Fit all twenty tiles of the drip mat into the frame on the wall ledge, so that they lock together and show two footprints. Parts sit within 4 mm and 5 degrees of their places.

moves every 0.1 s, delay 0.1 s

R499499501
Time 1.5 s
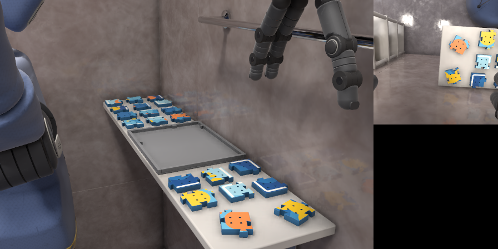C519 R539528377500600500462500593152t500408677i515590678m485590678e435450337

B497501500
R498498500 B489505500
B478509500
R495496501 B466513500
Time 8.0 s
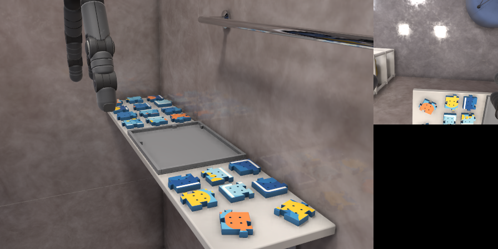C519 R466528376500600500462500593152t500408677i515590678m485590678e385417306

hold
R498499501
hold
hold
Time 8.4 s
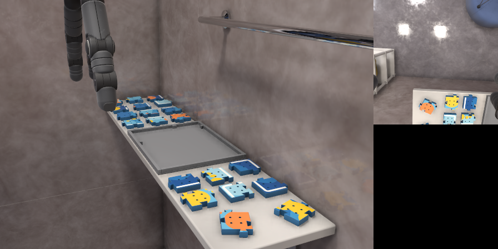C519 R466528376500600500462500593152t500408677i515590678m485590678e385417306

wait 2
R499498500
R499499499500499499500
R499499498500498499500
R499499497501498499500
R500500497501498499500
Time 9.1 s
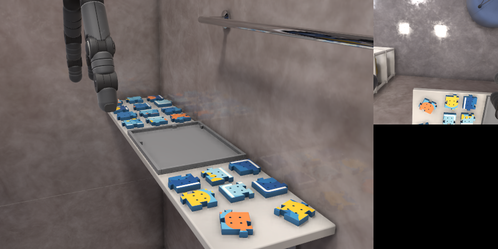C519 R466528376500600501461500592152t500408677i515590678m485590678e385417305

R500501496501497499500
R500501496500496499500
R500500495500496498500
R500501494501495498500
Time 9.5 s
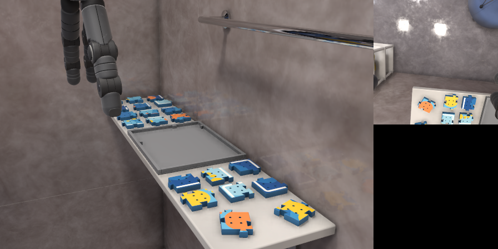C519 R467529374502600502457499590152t500408677i515590678m485590678e383419303

R500502494501495498500
R501503494501494498500
R501503493501494498500e495515488
R501503493501493498500e495517487
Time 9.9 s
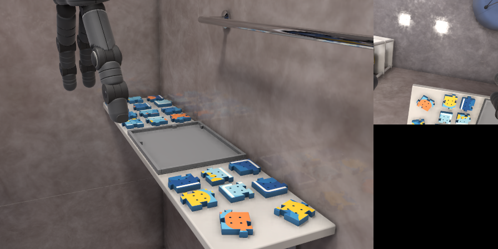C519 R468530371504600504450499587152t500408677i515590678m485590678e381422300

R500504493501493497500e494517487
R501505493501493497500e494516488
R501506493501492497500e494517488
R501506493501491497500e494518488
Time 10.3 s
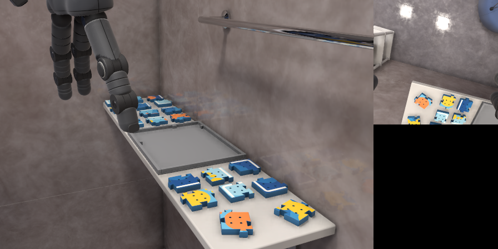C519 R469533368507600507441499581152t500408677i515590678m485590678e378429295

R502506494501491496500e494519488
R502507494501490496500e494521487
R502508494500489496500e495521488
R503509495500489496500e496522488
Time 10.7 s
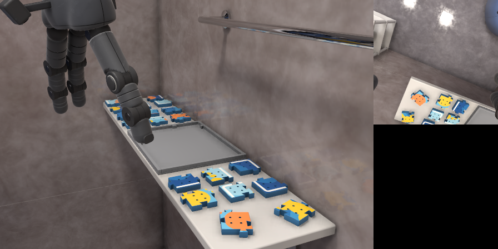C519 R470536365511599510431500572152t500408677i515590678m485590678e375436290

R503509496500489496500e496523488
R503510497500489496500e496523488
R503511498500488496500e497524489
R504510499500487495500e497524490
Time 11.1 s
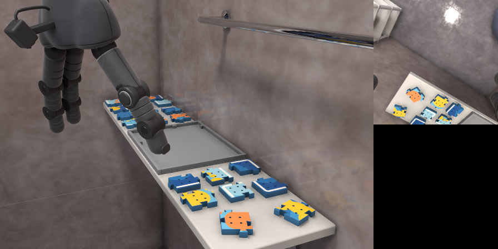C519 R472541363514598513419504559152t500408677i515590678m485590678e374445285

R504511500500487495500e498525490
R505511501499487495500e500524491
R505512502499486495500e501524492
R506511503499486495500e502524493
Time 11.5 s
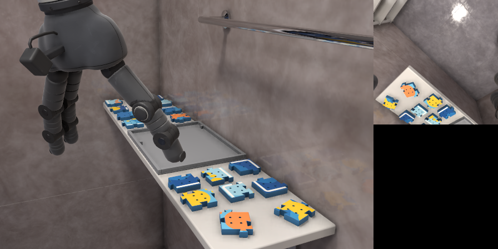C519 R474546362518597516410510542152t500408677i515590678m485590678e374456281

R506511505499486494500e502526493
R506512506499485494500e503524495
R507512508498484494500e504522495
R508511509498484494500e505521496
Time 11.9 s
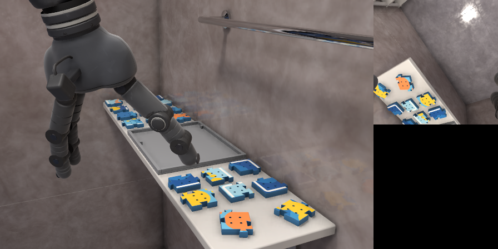C519 R478552364522596519404518521152t500408677i515590678m485590678e375466278

R508511510498485494500e507523497
R508510511497484494500e509522498
R508510512497484493500e508521499
R508509514497484493500e509520500
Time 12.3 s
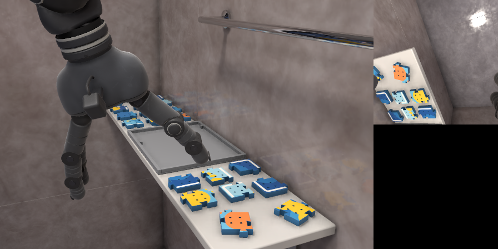C519 R482558367525594522404526497152t500408677i515590678m485590678e380476277

R509508515497484493500e510517501
R509508516496483493500e511517501
R509507516496483493500e512518502
R510506517496483493500e512515502
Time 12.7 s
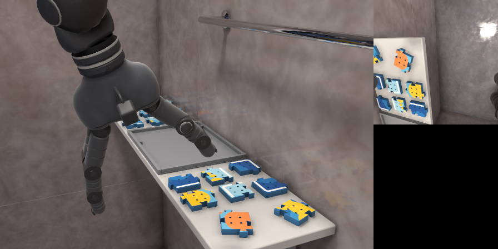C519 R486562373529593524410535473152t500408677i515590678m485590678e385485277

R510505517495484493500e513513502
R509505518495483492500e514514505
R510503518495483492500e513513504
R509503518495484492500
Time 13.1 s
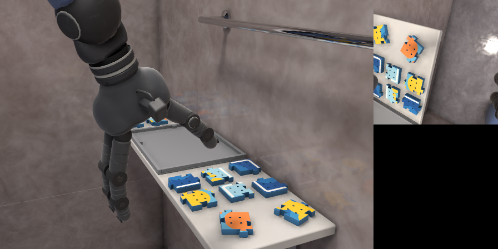C519 R491565381532591525424541449152t500408677i515590678m485590678e392492279

R510501518494485492500
R509501518494484493500
R509500518494484493500
R509499518494485493500
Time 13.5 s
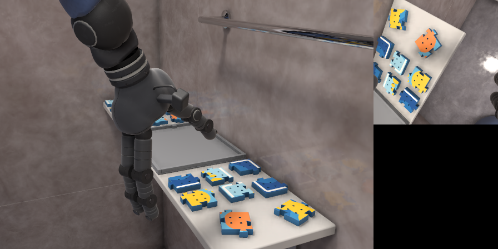C519 R496567388535590526444543429152t500408677i515590678m485590678e399496282

R509498517493485492500
R508497518493485492500
R508497517493486493500
R508496516494487493500
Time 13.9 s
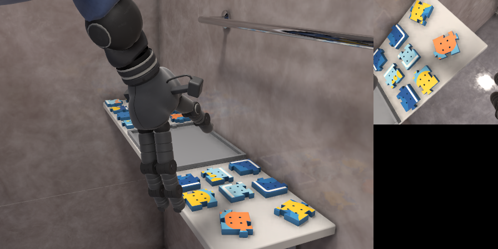C519 R500567395539588526467539414152t500408677i515590678m485590678e406499285

R508496515494487493500
R507495515493487493500
R507495514493488493500
R507495514493488494500
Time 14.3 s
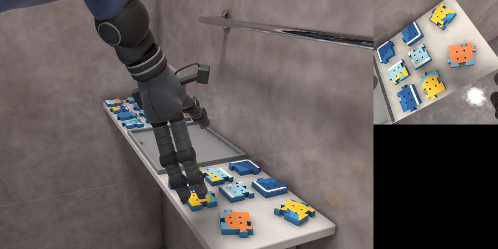C519 R504565401543587525488533406152t500408677i515590678m485590678e413501289

R506494513493489494500
R506494512494490494500
R505494511494490494500
R505493510494491495500
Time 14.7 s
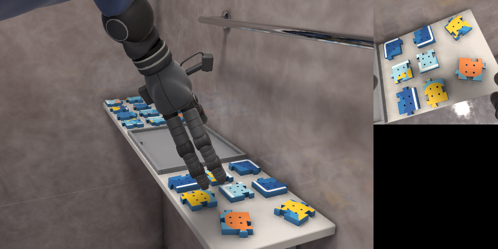C519 R508564407546585524507524403152t500408677i515590678m485590678e419503292

R505493510494491495500
R505494509494492495500
R504494508495493496500
R503494508495493496500
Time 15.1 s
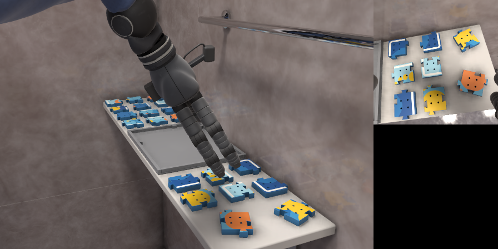C519 R510562410549584523521514403152t500408677i515590678m485590678e424505295

R503495507495494496500
R502495506496495496500e501484499
R502495505497495497500
R502494505497495497500
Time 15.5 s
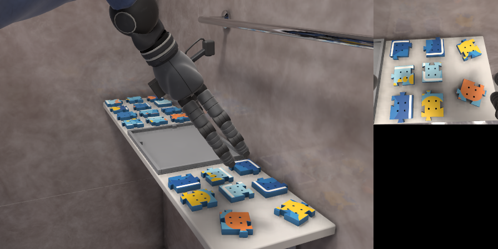C519 R512561413551583522530506405152t500408677i515590678m485590678e427504297

R501496504497496498500
R500497503498497498500
R500497503498498498500
hold
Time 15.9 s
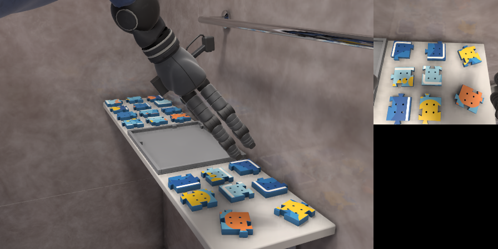C519 R513559415553582522536501407152t500408677i515590678m485590678e428501298

R499498502
hold
R499498501500499500500
Re495484497
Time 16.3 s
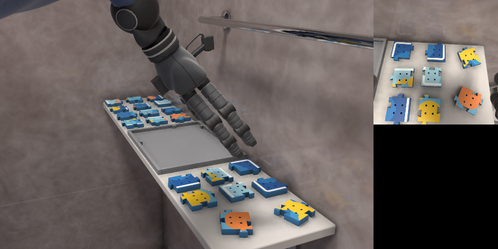C519 R514559415553582521537500407152t500408677i515590678m485590678e429501299

Re496484497
Re496484497
hold
R498497503
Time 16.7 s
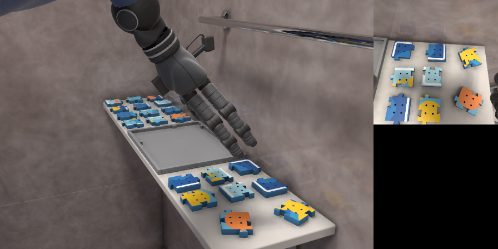C519 R514559415553582522538500407152t500408677i515590678m485590678e428500298

R496498510
R493500521501500501500
R488500534501500502500
R484499545502499503500
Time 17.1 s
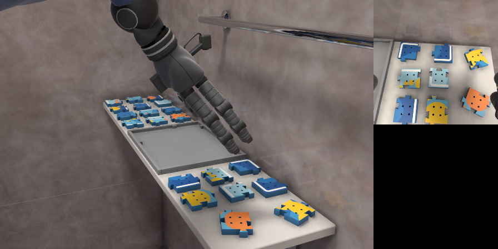C519 R512559421552582522538501407152t500408677i515590678m485590678e431497301

R483498553502499503500
R484498556503499503500e536497535
R486499558503499503500e536495539
R487500559503498503500e535497541
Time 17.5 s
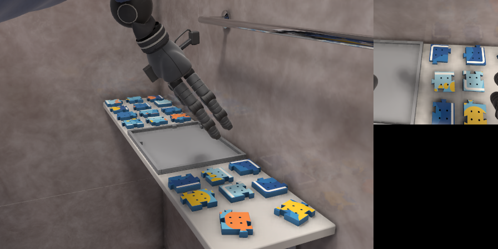C519 R506559443548584526538506408152t500408677i515590678m485590678e446496314

R485501560502498503500e534500543
R484499559503499503500e532499545
R483501558503499503500e529500545
R484501552503499503500e524495542
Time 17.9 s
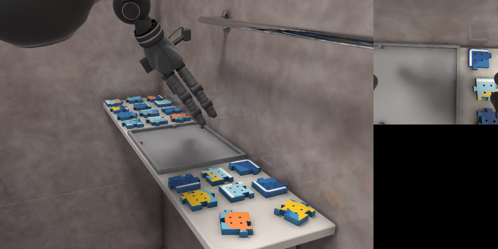C519 R500560469544585530540512409152t500408677i515590678m485590678e462494335

R486501545502499503500e518484535
R489499535502499502500e511478525
R492499522e505483513
R495498512e502491506
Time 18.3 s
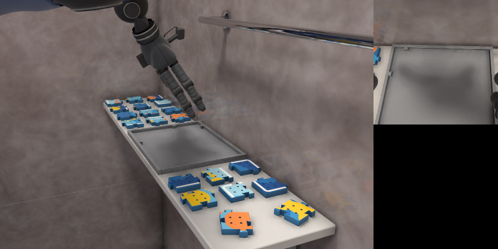C519 R495561487541585533540515410152t500408677i515590678m485590678e471487352

Re500498500
hold
hold
hold
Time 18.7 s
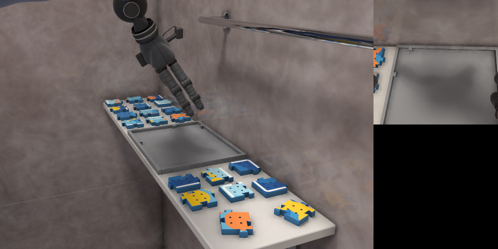C519 R494561488540585533540516410152t500408677i515590678m485590678e472484354

hold
hold
R498497501
R497497501
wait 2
R497498506e501497504
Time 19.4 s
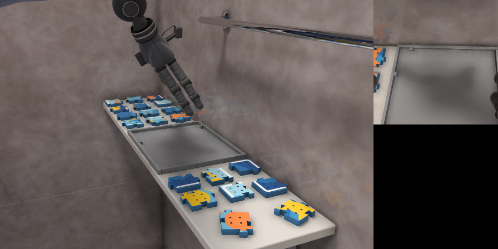C519 R494561489540585533540516410152t500408677i515590678m485590678e472484354

R494498514e504490514
R489499527498500499500e509474531
R484499538497500499500e512464549
R482498546497501499500e513468561
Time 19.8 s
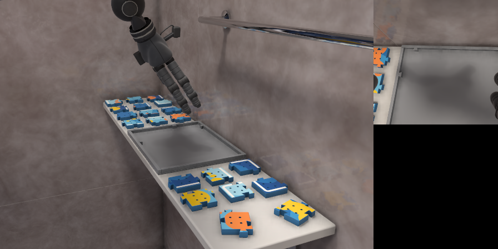C519 R492561494541585532540515410152t500408677i515590678m485590678e474478362

R481498548496501499500e512478566
R478499551496501498500e510483573
R476498553496501498500
R474498555497501498500
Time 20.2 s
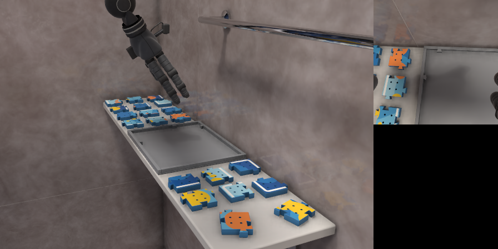C519 R485561514543586527539509409152t500408677i515590678m485590678e480466391

R475497554497501498500e497486575
R477497553496501498500e488469574
R479497550496501499500e477452571
R482498542497501499500e472451560
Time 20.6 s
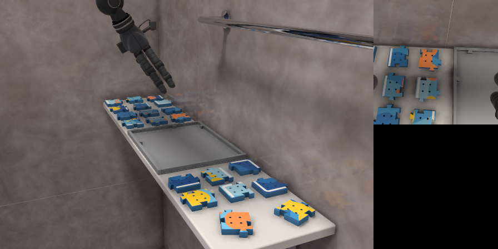C519 R475560537545587522538504408152t500408677i515590678m485590678e478457425

R485498533e471458548
R489499522499500499500e478472533
R494499514e487485520
R497500507e495495508
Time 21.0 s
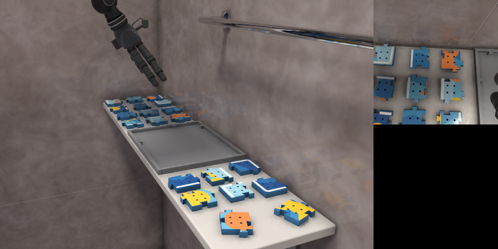C519 R469560552547586518537500407152t500408677i515590678m485590678e466438447

hold
hold
hold
R496498507
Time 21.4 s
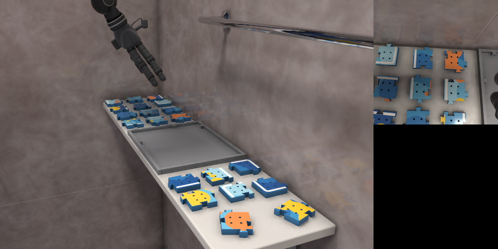C519 R469561554547587518537500407152t500408677i515590678m485590678e464436450

R493499515
R487499527
R483499537
R479499546
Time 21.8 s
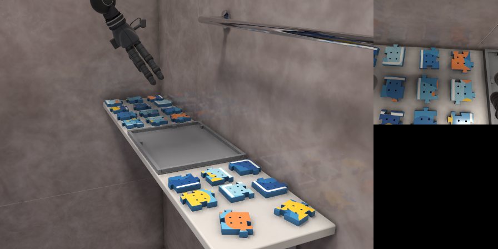C519 R466560560546587518537500407152t500408677i515590678m485590678e463437456

R477500549e480506548
R480500544
R485499535
R490499524
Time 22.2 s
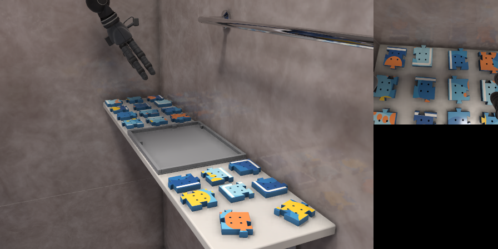C519 R458561579547587518537499407152t500408677i515590678m485590678e455438474

R494499515
R497498507
hold
hold
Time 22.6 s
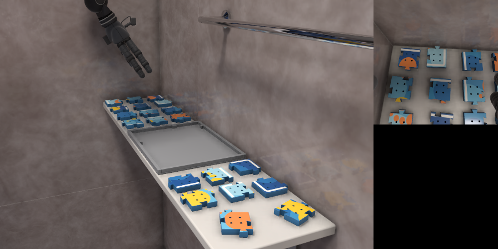C519 R455561587547587518537499407152t500408677i515590678m485590678e451440481

hold
hold
hold
R500500499
hold
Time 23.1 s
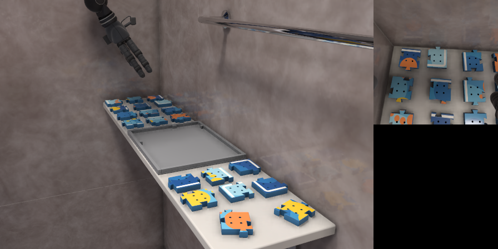C519 R455561587547587518537500407152t500408677i515590678m485590678e452440481

R499499500
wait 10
R499499500
R499499499500501500500t500504500i500496500m500496500
R499499495500504500500t500512500i500488500m500488500e496496503
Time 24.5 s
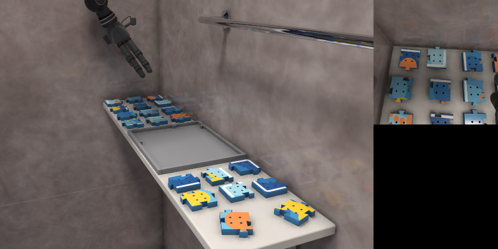C519 R455561586547587518537500407152t500408677i515590678m485590678e452440480

R499500489499508500500e490490506
R501502478499516500500t500510499i500490499m500490499e483482510
R502505467499524500500t500508499i500490499m500490499e476476513
R502505459499530501500t500507500i500489500m500489500e471474515
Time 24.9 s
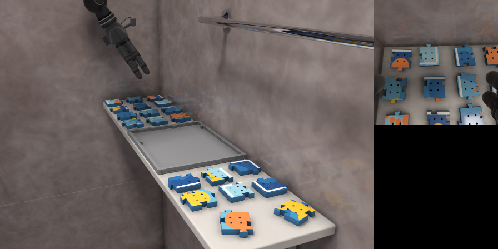C519 R456562581548587512525499403134t500420677i515578678m485578678e448435482

R501505455499534501500t500506500i500488500m500488500e479484512
R502504454498535501500t500506500i500487500m500487500e483488510
R503504454498535501500t500507500i500488500m500488500e491494506
R502504453498536501500t500508500i500488500m500488500e492494503
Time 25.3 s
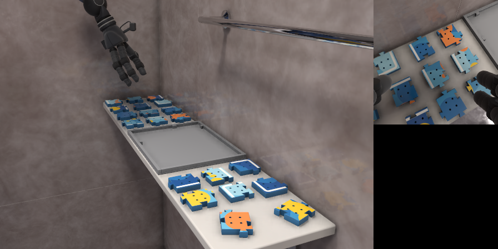C519 R457564562548587489478499402112t500429677i515564678m485564678e438426486

R501505454499535501500t500508500i500488500m500488500e502500498
R501506453499535502500t500509500i500488497m500488497e506501493
R502507453499535502500t500509500i500488491m500488491e511502489
R502506453499535502500t500510500i500490489m500490489e517505482
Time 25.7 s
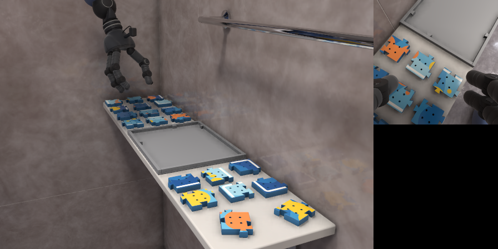C519 R458567541534588467433498426088t500438677i515549677m485549677e438424484

R503505453499535502500t500510500i500495493m500495493e518502477
R503505452499535502500t500511495i500496493m500496493e523505470
R504505451500536502500t500512490i500498496m500498496e533511459
R504507450500536502500t500511488i500499498m500499498
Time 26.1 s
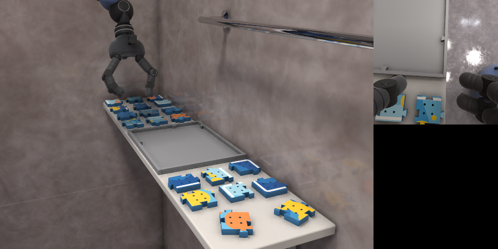C519 R459570521512588454405497468065t500451676i515538667m485538667e446424474

R505508450500536501500t500507500i500496498m500496498
R504508452500535501500t500498503i500500499m500500499
R503508455500534501500t500500497
R503506461501530501500t500503496i500499500m500499500e530527433
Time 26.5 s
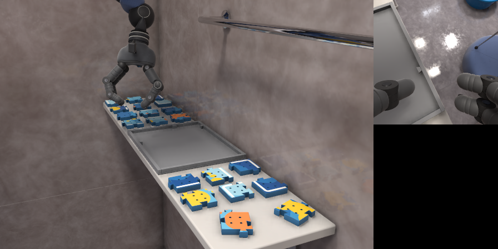C519 R460573500487589456402495520052t500461670i515535663m485535663e462431449

R503504466501527501500t500509495i500494499m500494499
R503503468500525501500t500500496i500501500m500501500
R504504465500527501500t500498497
R505504462501529500500i500504501m500504501
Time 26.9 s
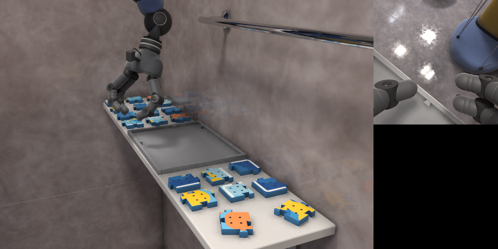C519 R461576485469589466419494558045t500466664i515533663m485533663e472441420

R509504460501530500500e504521422
R513504460501530500500
R517505461501531500500
R522507461501533500500
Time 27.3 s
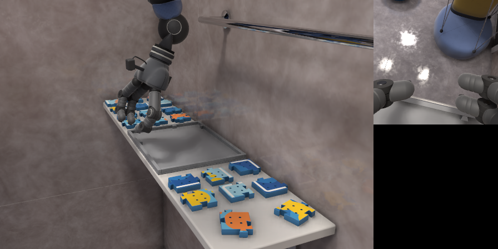C519 R465578468458589484451493587052t500461663i515537664m485537664e474449387

R527507462501534499500e485527425
R531506464501535499500e481525431
R534505466501534499500
R537506468501533499500
